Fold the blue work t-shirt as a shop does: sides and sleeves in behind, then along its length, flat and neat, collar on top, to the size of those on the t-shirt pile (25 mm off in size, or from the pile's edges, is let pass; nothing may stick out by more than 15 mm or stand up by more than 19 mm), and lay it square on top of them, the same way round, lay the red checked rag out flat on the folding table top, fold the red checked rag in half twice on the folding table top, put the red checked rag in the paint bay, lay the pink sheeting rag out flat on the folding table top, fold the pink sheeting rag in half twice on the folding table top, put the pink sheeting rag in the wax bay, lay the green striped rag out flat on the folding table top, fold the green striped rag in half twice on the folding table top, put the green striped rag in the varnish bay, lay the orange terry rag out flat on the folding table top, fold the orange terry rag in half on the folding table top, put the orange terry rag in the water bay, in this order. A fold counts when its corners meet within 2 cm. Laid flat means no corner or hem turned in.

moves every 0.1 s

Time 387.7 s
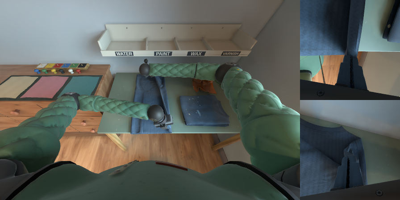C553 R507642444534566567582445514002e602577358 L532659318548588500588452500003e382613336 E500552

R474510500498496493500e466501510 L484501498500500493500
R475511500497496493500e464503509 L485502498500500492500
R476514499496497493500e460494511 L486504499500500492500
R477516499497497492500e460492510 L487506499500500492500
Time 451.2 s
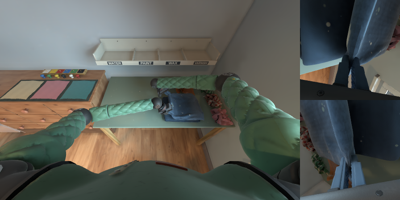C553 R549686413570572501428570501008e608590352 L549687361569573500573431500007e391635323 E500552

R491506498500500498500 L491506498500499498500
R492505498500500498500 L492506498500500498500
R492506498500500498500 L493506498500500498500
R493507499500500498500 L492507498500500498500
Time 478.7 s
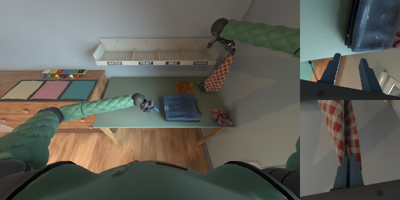C553 R640583423575566502500497600003e668536314 L513676359564577500577436500036e360620315 E500552

hold
hold
hold
hold
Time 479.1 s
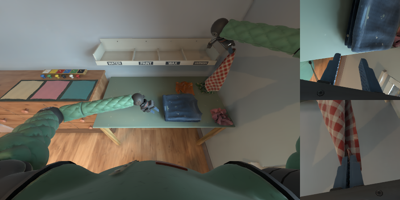C553 R640583423575566502500497600003e668536314 L513676359564577500577436500036e360620315 E500552

hold
hold
hold
hold
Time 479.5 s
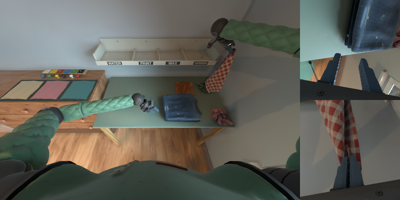C553 R640583423575566502500497600003e668536314 L513676359564577500577436500036e360620315 E500552

hold
hold
hold
hold
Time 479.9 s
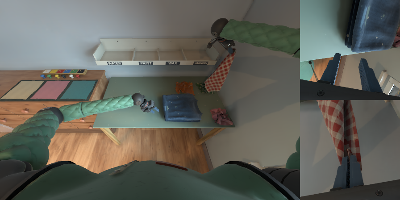C553 R640583423575566502500497600003e668536314 L513676359564577500577436500036e360620315 E500552

hold
hold
hold
hold
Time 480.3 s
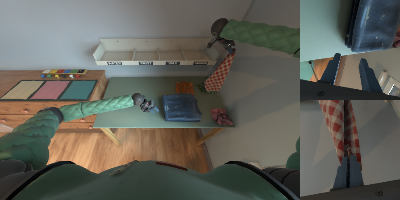C553 R640583423575566502500497600003e668536314 L513676359564577500577436500036e360620315 E500552

hold
hold
hold
hold
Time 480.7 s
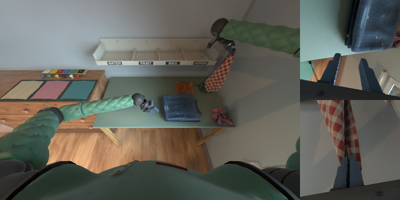C553 R640583423575566502500497600003e668536314 L513676359564577500577436500036e360620315 E500552

hold
hold
hold
hold
hold
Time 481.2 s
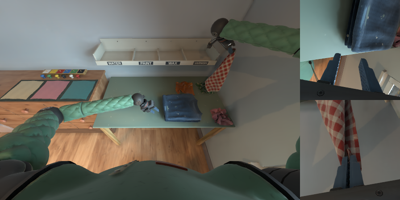C553 R640583423575566502500497600003e668536314 L513676359564577500577436500036e360620315 E500552

R491496498500499501500 L492497499501501499500
R481493498501499503500e492498510 L483495500503503498500
R471491497502499505500e488488514 L474493501505506498500
R464489496502499506500e487478513 L467491502507508498500
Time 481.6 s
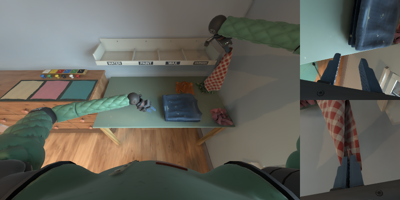C553 R631581423571570505498495600003e667533315 L504673360565576500575435491036e354616312 E500552

R462489496502499507500e485479515 L466491502508508497500
R462490495502499507500e485480514 L468492502507508497500
R463492495502499507500e485483514 L470490503507508497500
R462493495502499508500e485489515 L471489504507508497500
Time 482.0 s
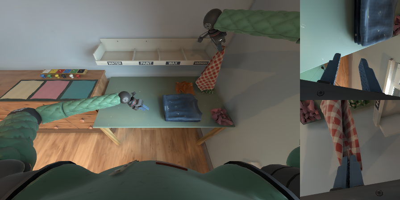C553 R616577421564577508497491600003e663523319 L491670362569573500570433475036e343608307 E500552

R461495496501499508500 L471489505507508497500
R461496496501499508500 L470489505508509497500
R461497495502499509500 L471488506508509497500
R461497493502499510500 L472488507508509497500
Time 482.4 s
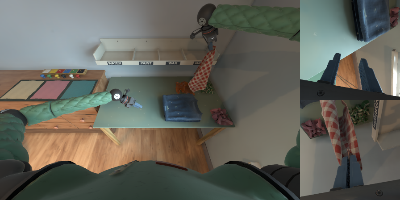C553 R599576420553584511497489599003e660522322 L479665365572569499563434459036e335602300 E500552

R461497493502499510500e489504513 L472487508508509498500
R462497493501499510500e488501513 L471488509509509498500
R462497493501499511500e488502513 L473488510509509497500
R461498493502499511500 L474487510508509497500
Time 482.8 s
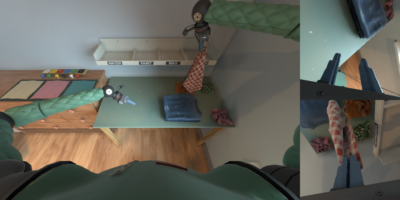C553 R581575417539591514498486599003e657523326 L466660369575567498553439442036e329597294 E500552

R461499493502499510500 L476486511508509498500
R462499492501499510500 L477486512508509498500
R461498493501499511500 L478486512509509497500
R461499493502499511500e487505513 L479487512509509497500e499496500
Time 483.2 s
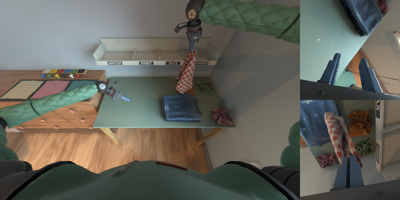C553 R564575415524596516499484599003e654525329 L456655375577564496542445428036e326594290 E500552

R461499492502499510500e487504513 L481488512508509498500
R462498492502499511500e487506513 L486488512508509498500
R464499492501499511500 L489490511509509497500
R465499492501499511500e490517512 L491489512510510497500
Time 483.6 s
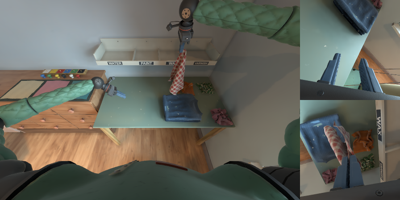C553 R547575412509598518500481598003e651527333 L449651381579561493529454416036e325592289 E500552

R464501492501499511500e489521513 L492491511511510497500
R463502492500499511500e488517513 L494490511512510496500
R462503492500499511500e487514513 L495491512512510496500
R463504492500499511500e486514513 L495491512512510496500
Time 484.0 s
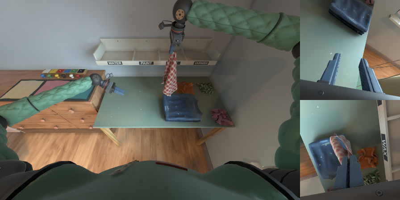C553 R530577409493598519502481598003e647533337 L446647386581558491512469406036e326594290 E500552

R463504492500499512500e487514512 L495491512512510496500
R464503492500498512500 L497491511512509496500
R464504491500498512500 L498492512512510496500
R465504492500499511500 L499492511512510496500
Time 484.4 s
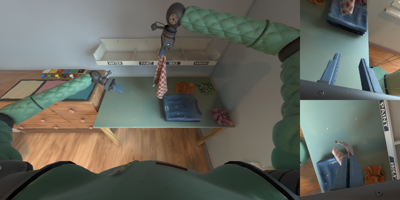C553 R514579406476595518503482598003e643539341 L445644392583554489496486401036e329597293 E500552

R472504494500500509500 L500494508510507497500
R480503495500499507500 L501496506507505498500
R491500497 L501497502503503499500
hold
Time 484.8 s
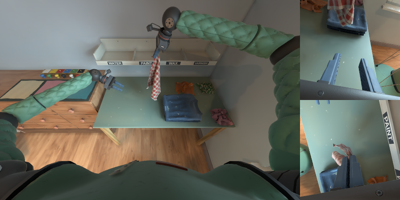C553 R506580405468593517503483598003e640543343 L444643394584553488489495401036e331599294 E500552

hold
L501498499
R501499498
hold
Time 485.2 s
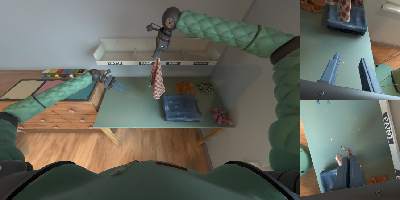C553 R506580405468593517503483598003e640543344 L444643394584553488489495401036e331599294 E500552

R502500499
R504500499 L502498500
hold
hold
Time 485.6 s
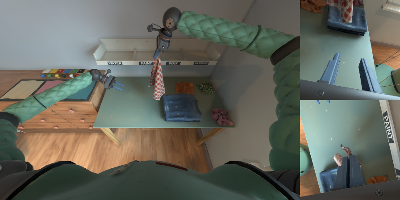C553 R507581405468593517503483598003e641543343 L445643395584553488489495401036e331599294 E500552

hold
hold
hold
hold
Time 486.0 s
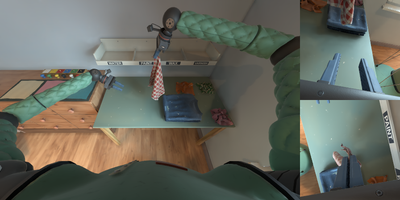C553 R507581405468593517503483598003e641543343 L445643395584553488489495401036e331599294 E500552

hold
hold
hold
hold
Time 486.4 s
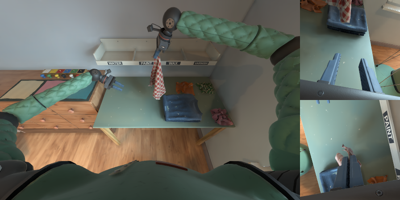C553 R507581405468593517503483598003e641543343 L445643395584553488489495401036e331599294 E500552

hold
hold
hold
hold
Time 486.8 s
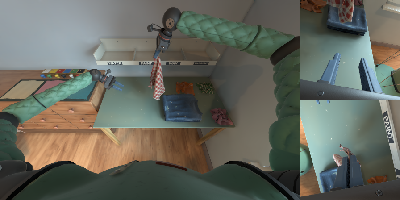C553 R507581405468593517503483598003e641543343 L445643395584553488489495401036e331599294 E500552

hold
hold
hold
hold
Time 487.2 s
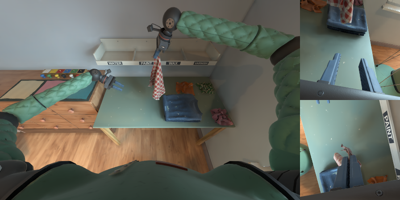C553 R507581405468593517503483598003e641543343 L445643395584553488489495401036e331599294 E500552

hold
hold
hold
hold
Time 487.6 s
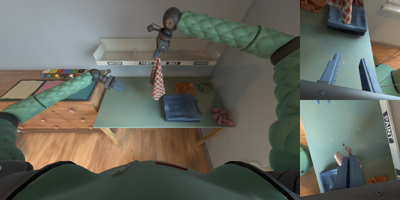C553 R507581405468593517503483598003e641543343 L445643395584553488489495401036e331599294 E500552

hold
hold
hold
hold
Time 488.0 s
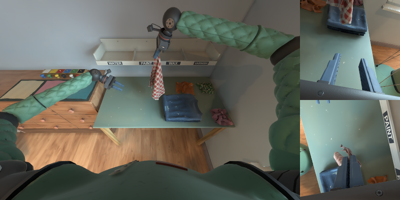C553 R507581405468593517503483598003e641543343 L445643395584553488489495401036e331599294 E500552

hold
hold
hold
hold
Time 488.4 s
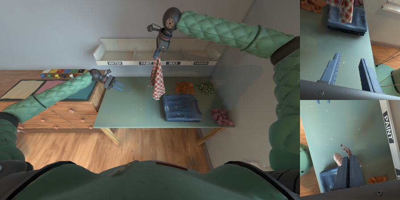C553 R507581405468593517503483598003e641543343 L445643395584553488489495401036e331599294 E500552

hold
hold
hold
hold
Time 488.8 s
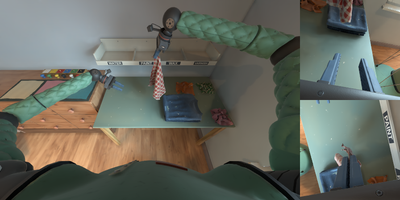C553 R507581405468593517503483598003e641543343 L445643395584553488489495401036e331599294 E500552

hold
hold
hold
hold
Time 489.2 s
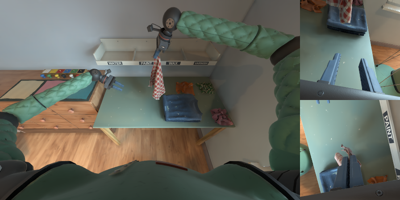C553 R507581405468593517503483598003e641543343 L445643395584553488489495401036e331599294 E500552

hold
hold
hold
hold
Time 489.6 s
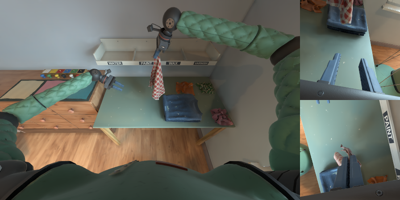C553 R507581405468593517503483598003e641543343 L445643395584553488489495401036e331599294 E500552

hold
hold
hold
hold
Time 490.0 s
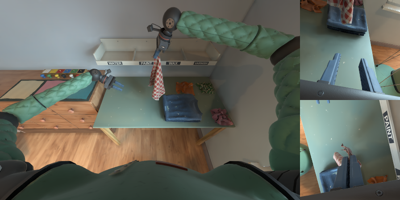C553 R507581405468593517503483598003e641543343 L445643395584553488489495401036e331599294 E500552

hold
hold
hold
hold
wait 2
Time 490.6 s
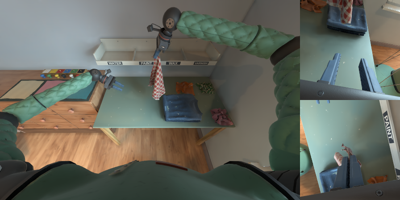C553 R507581405468593517503483598003e641543343 L445643395584553488489495401036e331599294 E500552

hold
hold
hold
hold
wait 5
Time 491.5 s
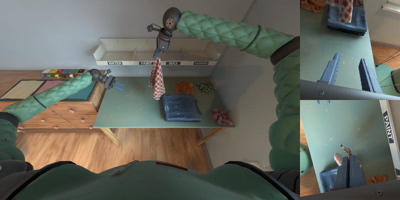C553 R507581405468593517503483598003e641543343 L445643395584553488489495401036e331599294 E500552

L512497502501499500500
L524495505501498499503
L536494507501497499500e518510522
Re496500503 L544494508501497499494e521511525
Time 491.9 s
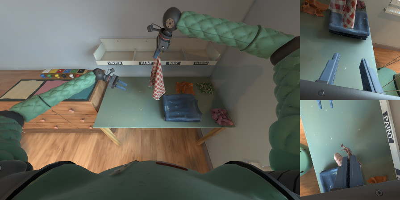C553 R507581405468593517503483598003e641543343 L454642397585552491492496400039e335601299 E500552

L545494508501496498500e523513524
L544494508502496498493e523514522
L540495507502496498500e523513521
L538496506501496498500e523512520
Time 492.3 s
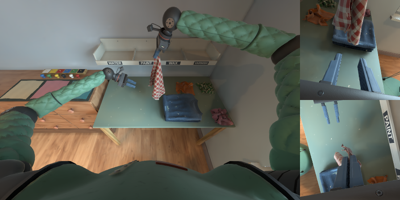C553 R507581404468593517503483598003e640542343 L472640401587550496497498400032e342605306 E500552

L534496505501496498500
L533496504502496498500
L528498502502496499503
L524499501
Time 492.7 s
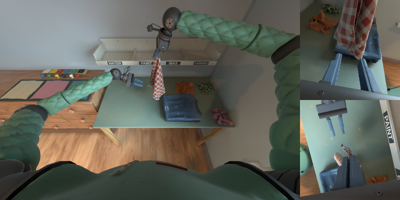C553 R507581404468593517503483598003e640542343 L486639403588548502502500400032e348609311 E500552

L521502501
L520504501500499500495e516506513
L518506500e516506512
L516506500e516508510
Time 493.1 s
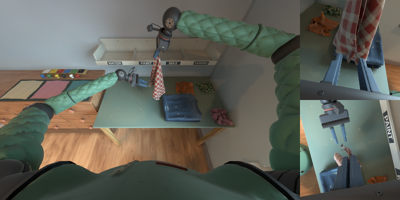C553 R507581404468593517503483598003e640542343 L494641404588548503504500400030e353610315 E500552

L514508498e515510508
L512509498e514509507
L508507499
L504505499
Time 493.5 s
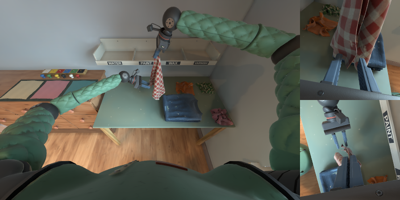C553 R507581404468593517503483598003e640542343 L499645404588548503504500400030e357613317 E500552

hold
hold
L500498499
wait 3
L501499499500500500490
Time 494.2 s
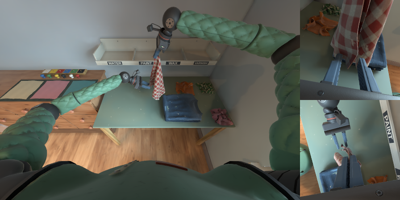C553 R507581404468593517503483598003e640542343 L500646404588548503504500400030e357613317 E500552

L501499500500500500480
L501499499
L501500499
L501500499500500500495
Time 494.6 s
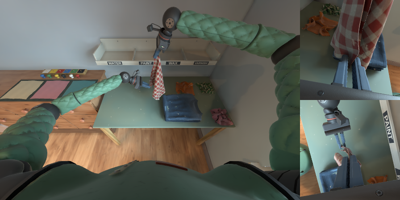C553 R507581404468593517503483598003e640542343 L500647404588548503504500400010e357614317 E500552

L501499499500500500495
hold
hold
hold
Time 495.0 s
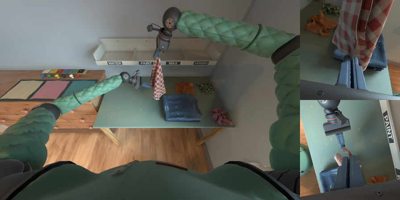C553 R507581404468593517503483598003e640542343 L500647404588547503504500400002e358614317 E500552

hold
L501499499
hold
hold
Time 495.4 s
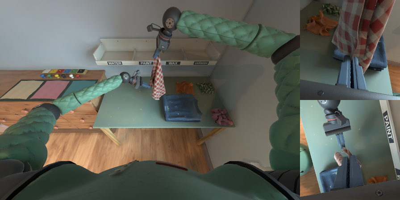C553 R507581404468593517503483598003e640542343 L500647404588547503504500400002e358614317 E500552

hold
hold
hold
hold
